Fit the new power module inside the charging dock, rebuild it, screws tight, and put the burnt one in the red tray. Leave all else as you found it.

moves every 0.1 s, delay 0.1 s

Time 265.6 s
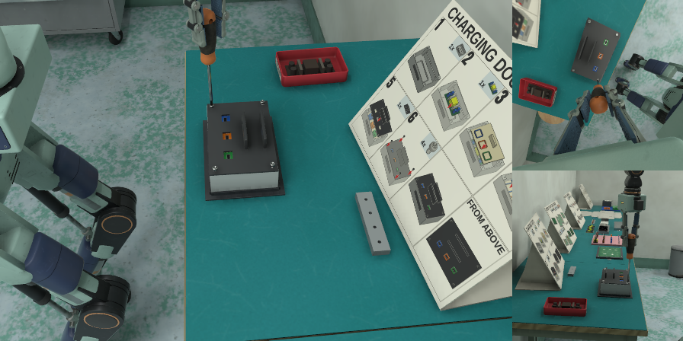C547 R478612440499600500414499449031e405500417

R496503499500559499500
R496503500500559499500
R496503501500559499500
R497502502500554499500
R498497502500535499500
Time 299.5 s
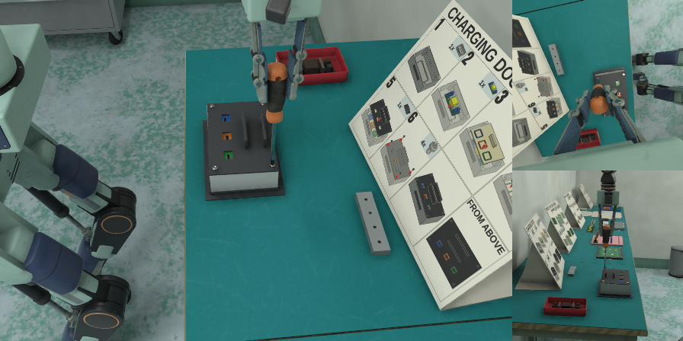C547 R507612402499600499400499503031e427508416

R498504502501559498500
R499504502501559499500
R499503502501555499500
R500498502501535499500
R500493501501509499500
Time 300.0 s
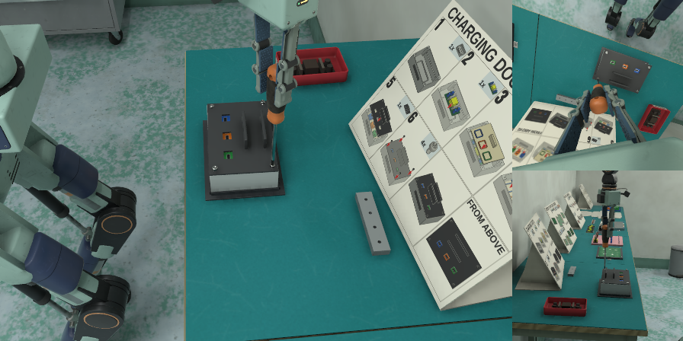C547 R506612402500600499444501583031e426508420

R502492501501478500500
R502496499500454500500
R502500499500444500500
R502500500500442500500
R502500500500443500500
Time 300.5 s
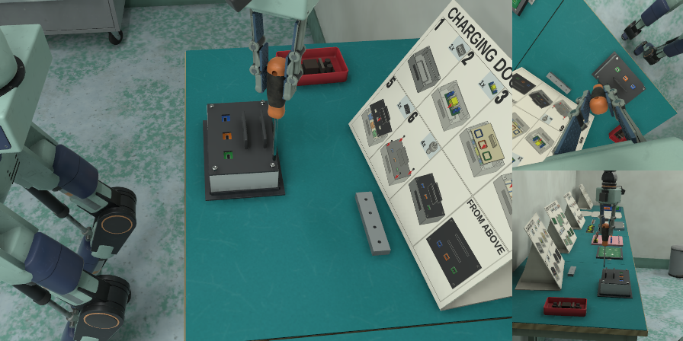C547 R507610402500600500402500519031e426507416

R502500501500442501500
R501500501499442501500
R501500501500442500500
R501500501500442500500e499501488
R501500501500443500500
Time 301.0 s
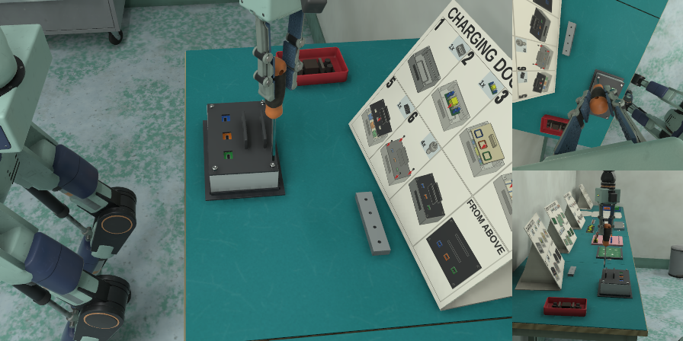C547 R508610403500600500439500421031e426508411

R501500502500442500500
R500500503500442501500
R499500502500442501500
R499500501500443500500
R498500501500442500500
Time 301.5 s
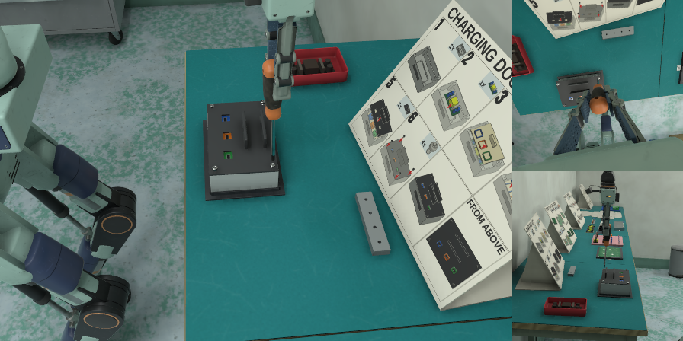C547 R507610404500600500543500410031e425508406

R498500502500442501500
R498501501499443501500e499502487
R498501500500443500500
R498500499500442500500
R498500499500442501500
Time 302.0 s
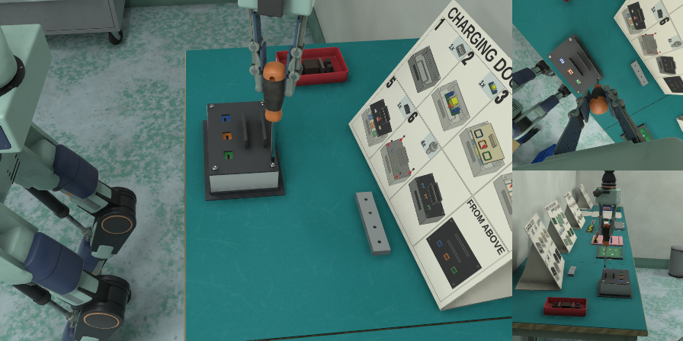C547 R506610404501600500600499499031e424509400

R498500499500443501500
R499501499500447500500
R499505499500467500500
R499509500
R500507500
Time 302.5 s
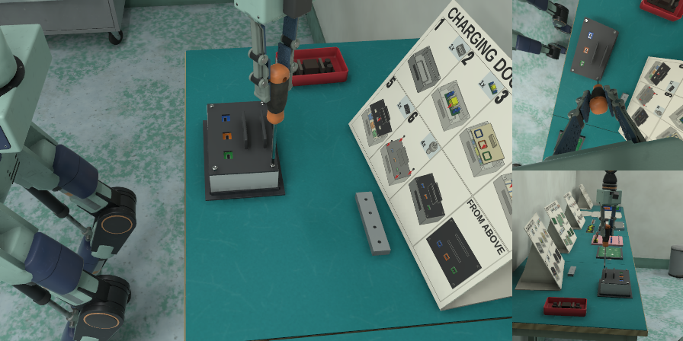C547 R506612404500600500575500567031e424510395

hold
hold
R501504500501525500500
R501504501501549499500
R502504502500558499500
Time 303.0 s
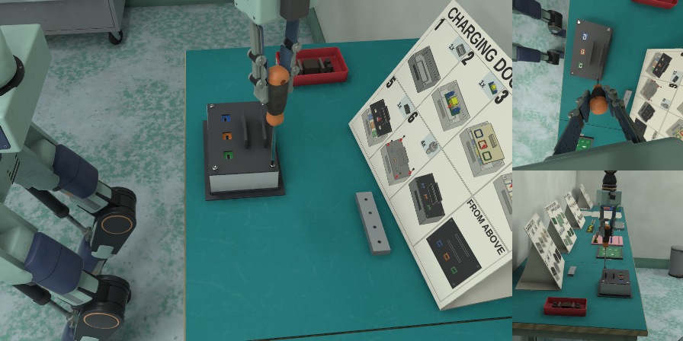C547 R506612404500600500593500537031e424510398

R502504502500559500500
R502504501501560500500
R502504501501560499500
R502504501501559499500
R502504500501559500500
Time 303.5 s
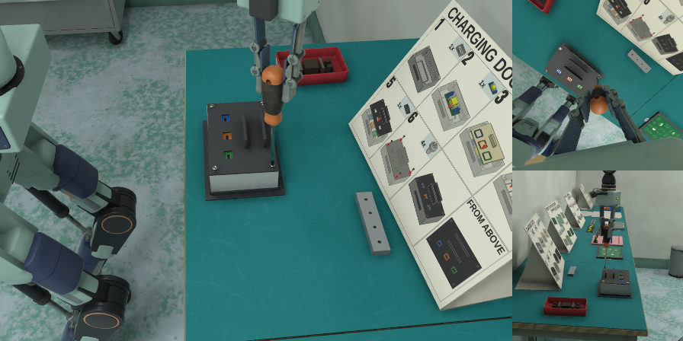C547 R507612404500600499574499433030e425509405

R502504500501559499500
R501504500501560499500e502500506
R501504500501559499500
R501504500502559499500
R501504500502559499500
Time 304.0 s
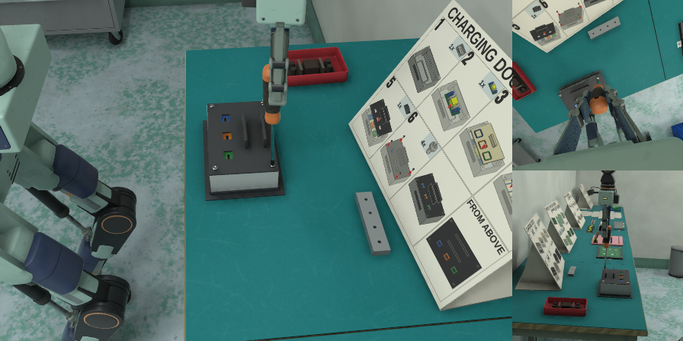C547 R508612403500600499473499404031e426509410

R500504500501558499500
R500504500501558499500
R500504500502559498500
R499504501502559498500
R500504501501560498500
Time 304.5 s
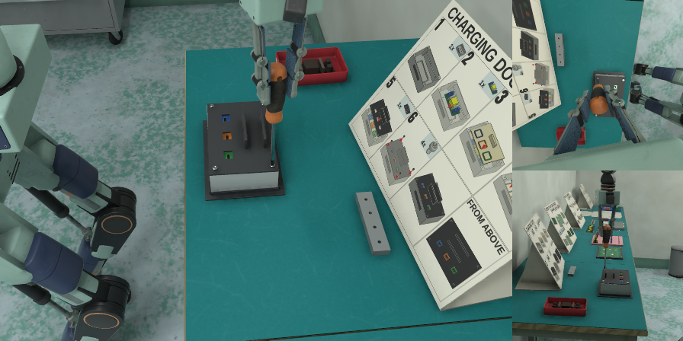C547 R507612402499600499402499481031e427508415

R500504502501559499500
R500504501501559498500
R499504502501559498500
R499503502501554498500
R500498502501535499500
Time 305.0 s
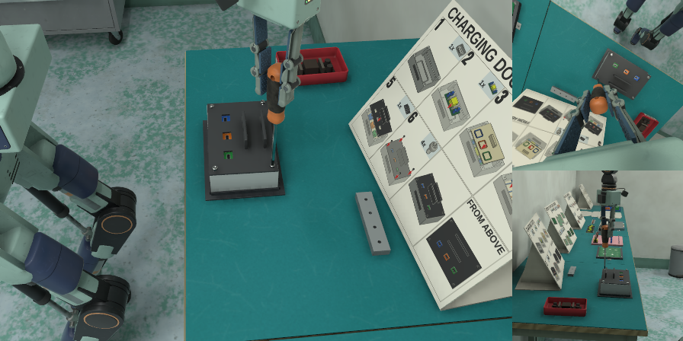C547 R506612402500600499437500578031e427508420

R501493501501509500500
R501492501501478500500
R501496499500454500500
R502499499500444500500
R503500500500442500500e499500488
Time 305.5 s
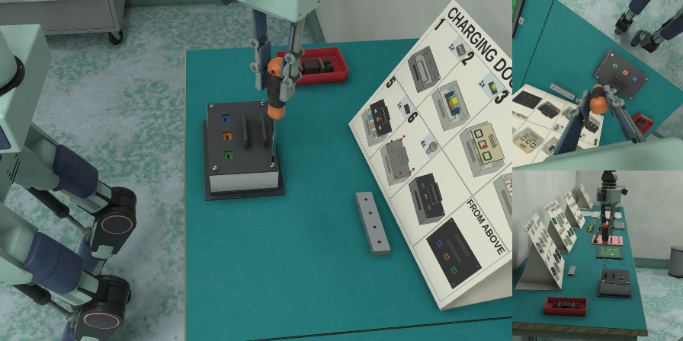C547 R507610402500600500408500540031e426508418

R502500501500443500500
R501500500500442500500
R501500501500442500500
R501500501500443500500
R501500502500442501500
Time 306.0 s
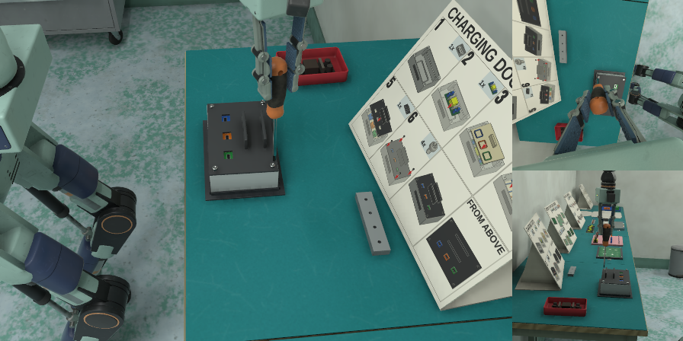C547 R508610403500600500423500436031e426508413

R501500502500442501500
R500500501500443500500
R499500501500442500500
R499500502500442500500
R499501502500442501500e498501488
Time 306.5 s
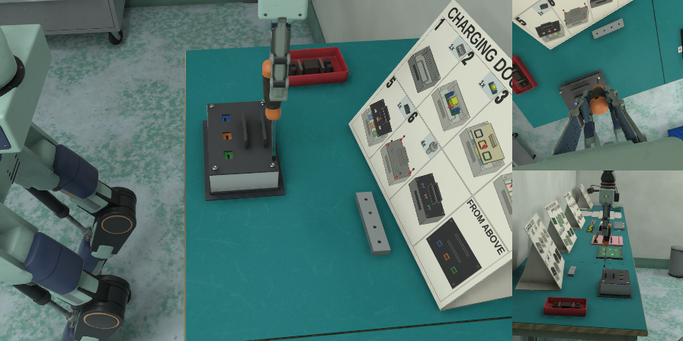C547 R508610404500600500523500403031e425508408

R498501501499443501500
R498500500500443500500
R498500501500442500500
R498500500500442501500
R499500499500442501500
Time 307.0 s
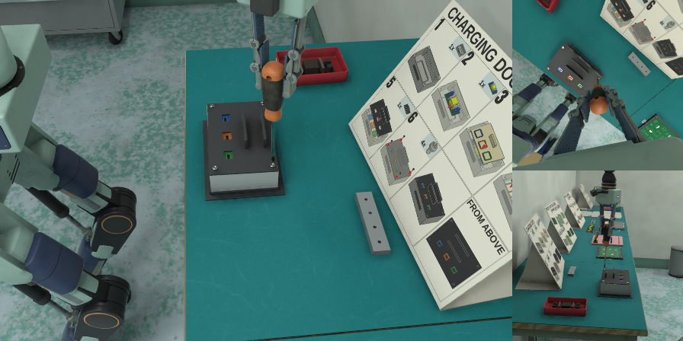C547 R506611404500600500597500477031e424509403

R499500499500443500500
R498500499500442500500e497503485
R498501498500447500500
R499506498500468501500
R500509500500488500500
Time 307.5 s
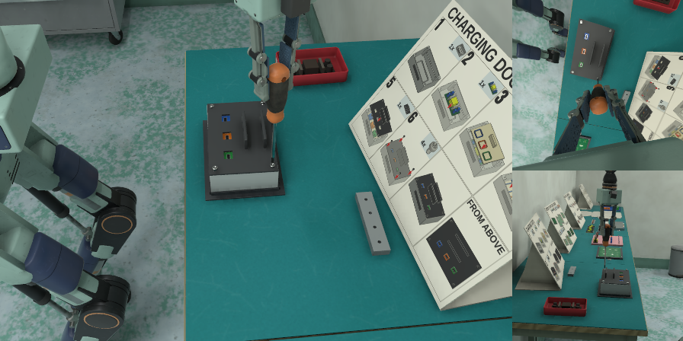C547 R506612403500600500576500565031e424510396

R500506501
R500504501500500500500
hold
hold
R500504500501525500500
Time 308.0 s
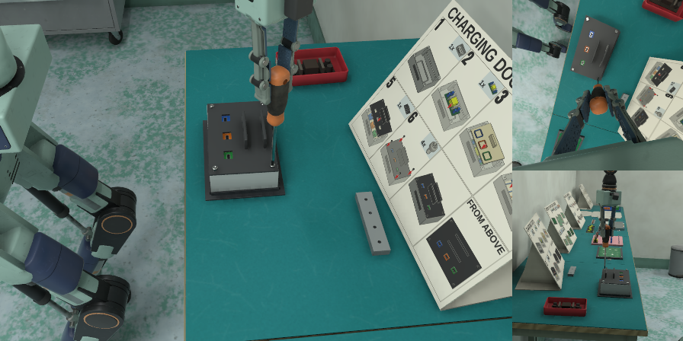C547 R506612404500600499574500567031e424511396

R501504501501550499500
R502504502500559499500
R502504502500559500500
R502504501501560499500
R502504501501559499500
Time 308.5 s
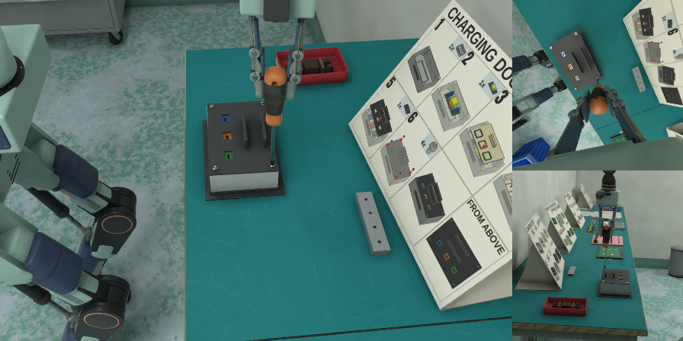C547 R507612404500600499595500470031e425509403

R502504501501559499500
R502504500501558499500
R502504500501552499500
R502504500501545499500
R501504500501542499500
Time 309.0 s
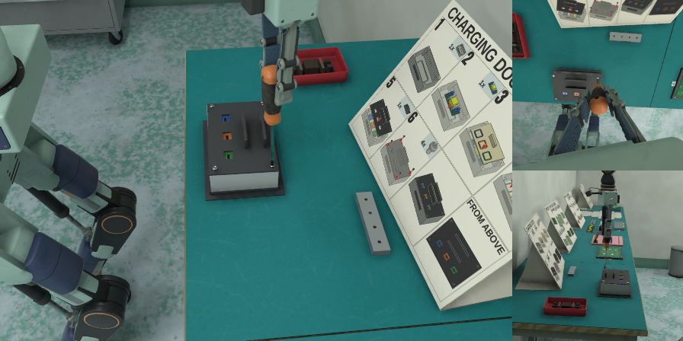C547 R507612404500600499528499404031e426509408

R501504500501542499500
R501504500501543499500
R501504500501541499500
R501504500501531499500
R501504501501521499500
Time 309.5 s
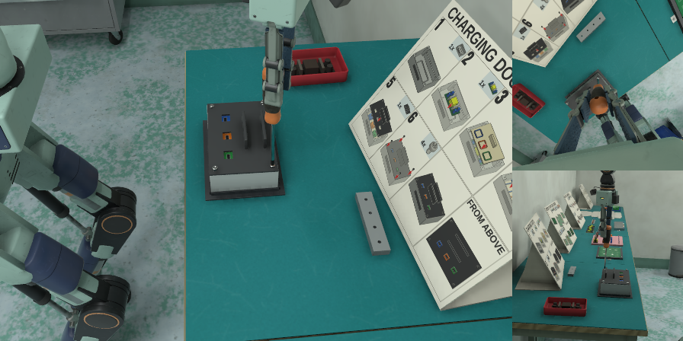C547 R508612403499600499460498408031e427509412

R500504501501517499500
R501500500500497500500
hold
hold
hold
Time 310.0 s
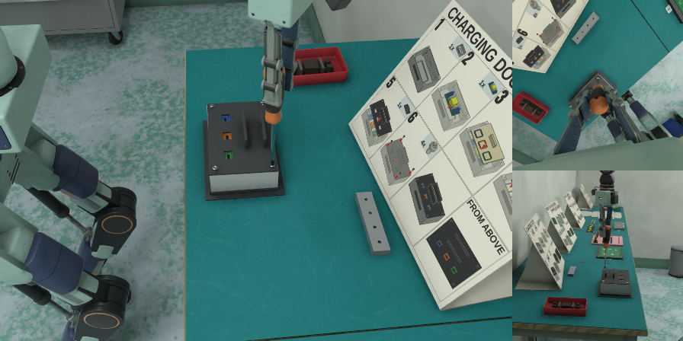C547 R508612403499600499458498409031e427509412

hold
R500495500
R499489500500498500500
R497486500500488500500
R495486500501476500500
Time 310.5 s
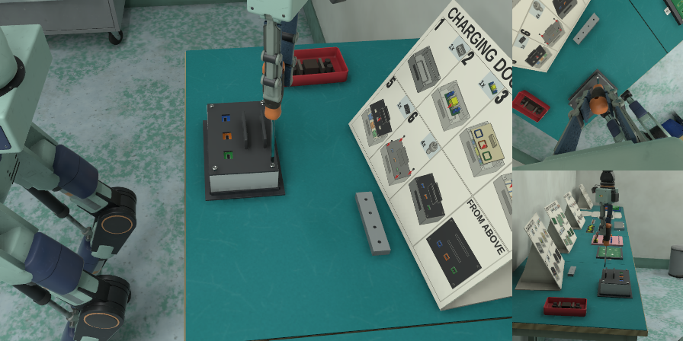C547 R507609403499600499465498406031e425508412

R490484499501463500500
R486483499501452500500
R482488499501447500500
R479496499500446501500
R479500499500446501500
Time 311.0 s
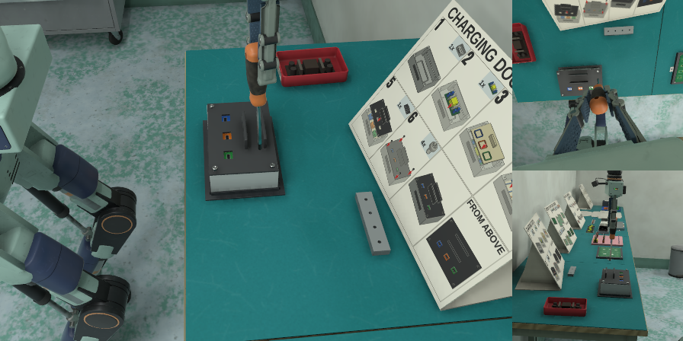C547 R499602402501600500550500414031e415503410

R479500499500447501500
R478500499500447501500
R478500498500446501500
R479501498500446501500
R480503498500447500500
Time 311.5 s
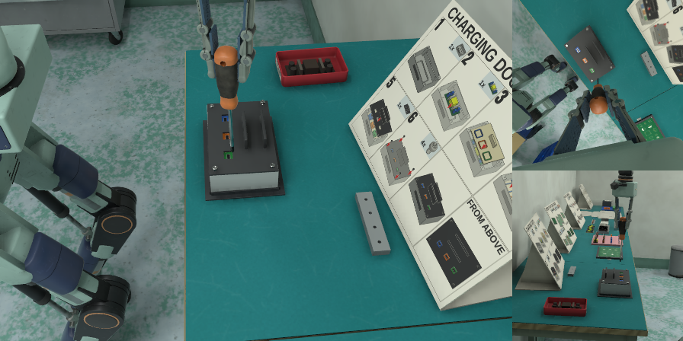C547 R487602402500600500600500498031e406500411

R483511498499450500500
R486518498499454501500
R492516498500469501500
R496510499500484501500
R498504500500494500500
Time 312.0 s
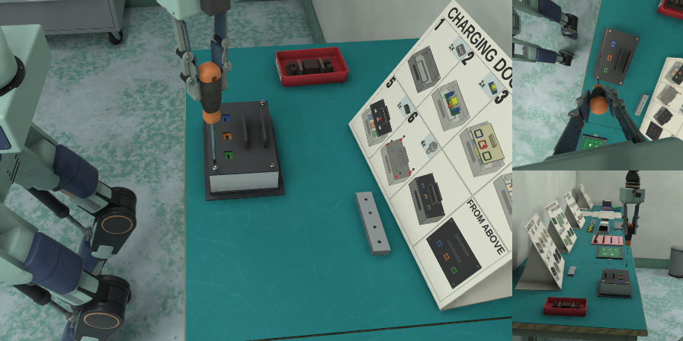C547 R481609400500600500579500561031e403500412

hold
hold
R500499500500500500500
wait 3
R501501500
R502503500
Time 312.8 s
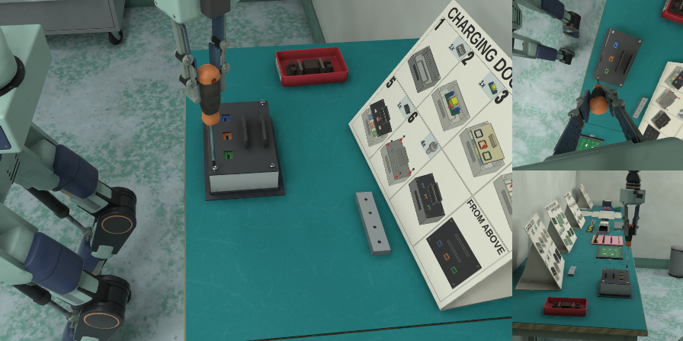C547 R481610401500600500578500563031e403500412

R502505500
R501506500
hold
hold
R500505501500524500500
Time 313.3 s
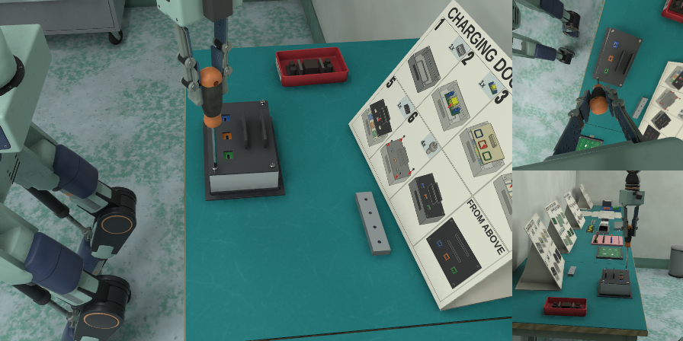C547 R482611401500600500578500563031e404500411

R501505502500549499500
R501505502500557499500
R502504501501558499500
R503504501501559499500
R503504501501559499500
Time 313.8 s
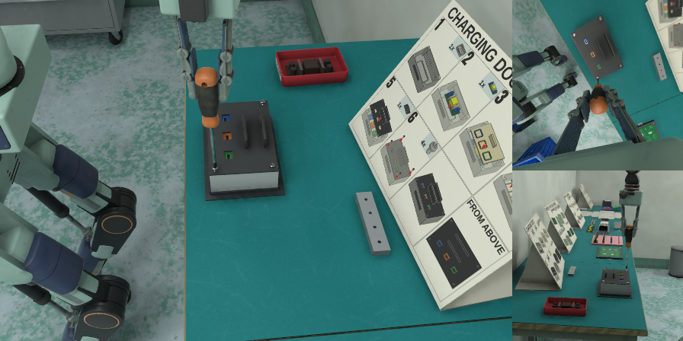C547 R482611401499600499594500466031e405500412

R503504501501558498500
R503504500501558498500
R502505499501558498500
R502505499501559499500
R501505499501559499500
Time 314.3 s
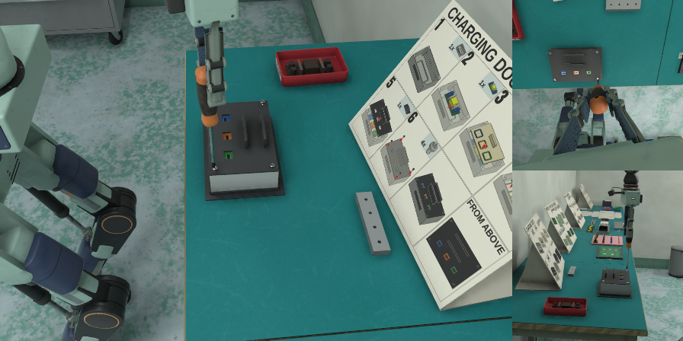C547 R483611400500600499512499401031e406500414

R501506499501559499500
R500506499501559498500
R500507499501559498500
R500507500502558498500
R500507500502558498500
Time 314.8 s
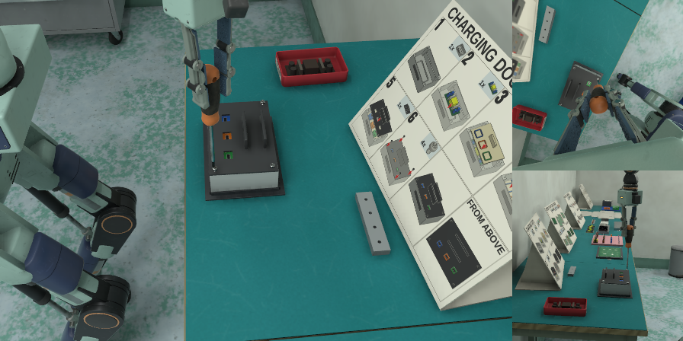C547 R483611399499600499416498445030e407500415

R500507501501558497500
R500507501501558497500
R500507501501558497500
R500508501501558497500e497499499
R500507501500558497500
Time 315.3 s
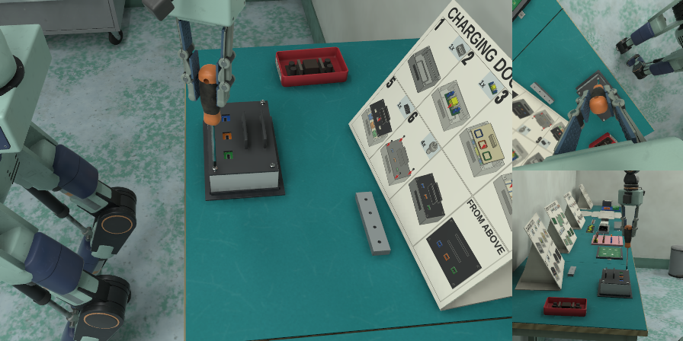C547 R482611399498600499413499550031e407500416

R500506501500554497500
R501501500500535498500
R501496500500508498500
R501494500500478499500
R501495500499454500500
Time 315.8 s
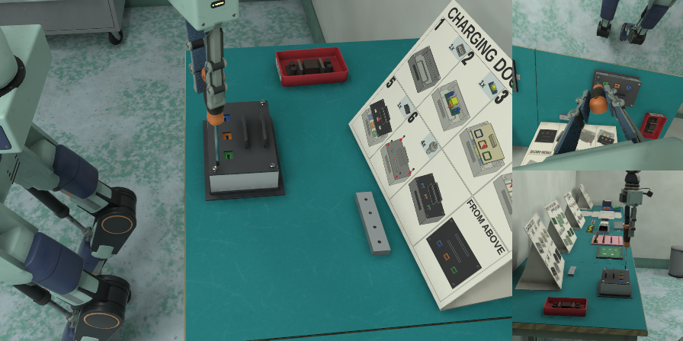C547 R482610399501600500437500577031e405500417

R502499499500444501500
R503500500500442501500
R502500500500443500500
R502500501500442500500
R502500501500443500500
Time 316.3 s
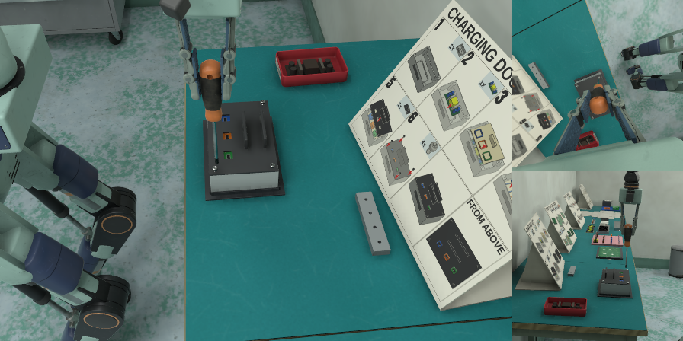C547 R483609399500600500402500480031e406500416

R502500502500442500500
R500501502500442501500
R500501502500442501500
R500500502500443500500
R500500502500443500500
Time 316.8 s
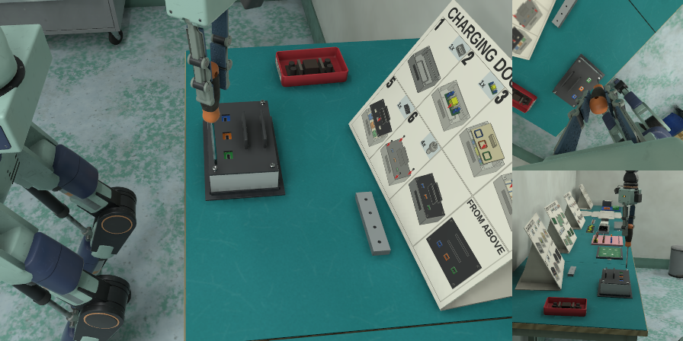C547 R484610400500600500474500403031e406500415

R499500502499442500500
R499500502500443500500
R498500501500442501500
R498500501500443501500
R498500501500442500500
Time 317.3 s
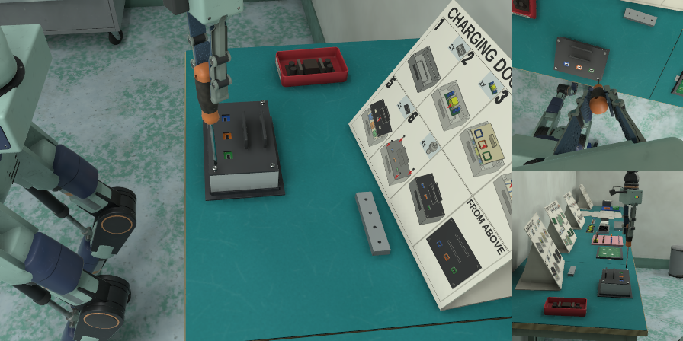C547 R483610401500600500574500433031e405500414

R497500500500442500500
R497500499499442500500
R498500499499442500500e497500495
R498500499500442501500
R498501498500447501500
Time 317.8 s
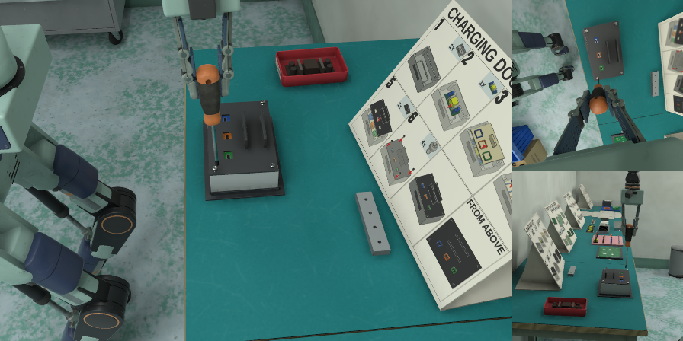C547 R482610401500600500593500537031e404500412

R499505499500466500500
R500508500
R500506500500498500500
hold
hold
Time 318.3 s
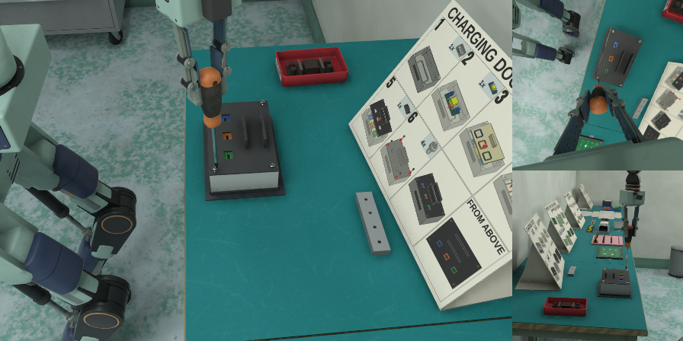C547 R481611401500600500577500563031e404500411

R500499500
R500493500
R499494501
R498499501
R500503501
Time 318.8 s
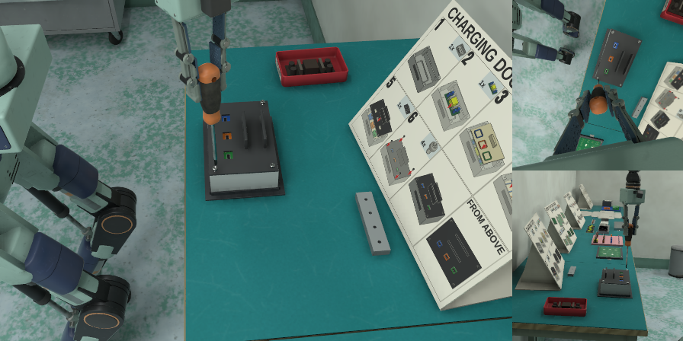C547 R481610401500600500578500563031e403499412

R500503500
R500505500
R500507500
hold
R501503500
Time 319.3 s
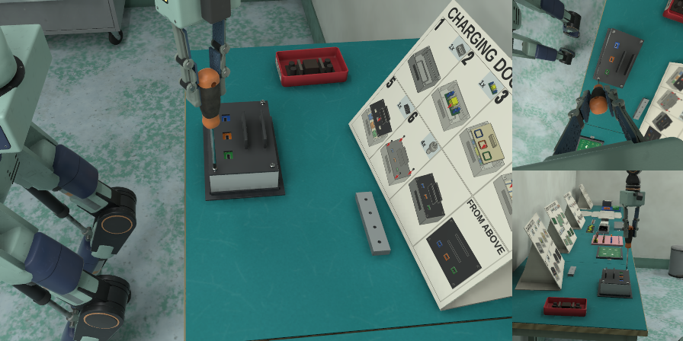C547 R481612401500600500578501563031e404500411

hold
hold
R501503501500524499500
R501503502500549499500
R502503502500558499500
R503503501500559499500
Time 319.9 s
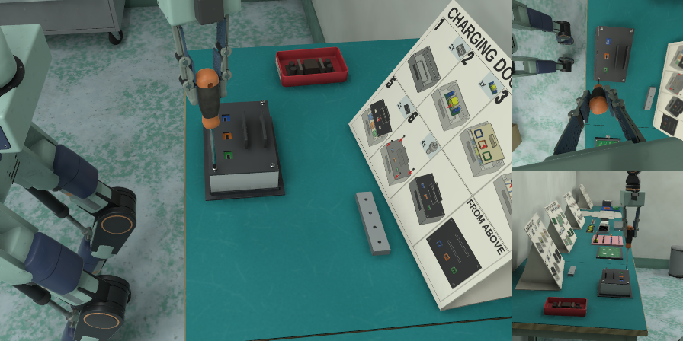C547 R481612401500600499598500521031e404500412

R503503500501558499500
R503503500501558499500
R503503500500559499500
R504503500500559499500
R503503499501559499500
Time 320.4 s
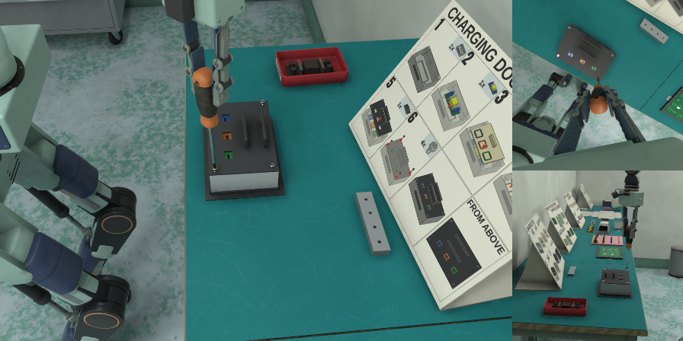C547 R482612402500600499563500422030e406500414

R503503498501559499500
R502504498501559498500
R501504498500558498500
R501504498500558498500
R501504497501559499500
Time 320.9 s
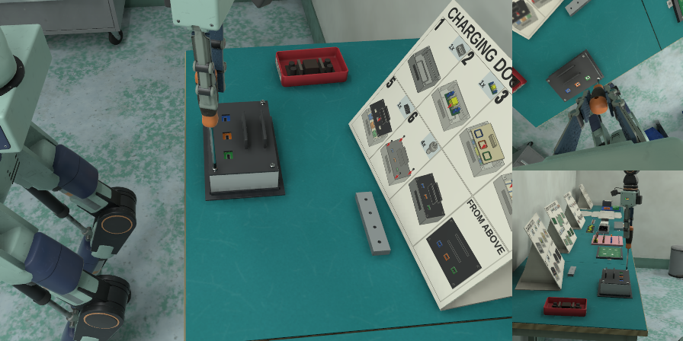C547 R483612400499600499458499409030e407500415

R500505497501558499500
R499505498500558498500
R498505499500560498500
R499505499500559498500
R499505499500559499500
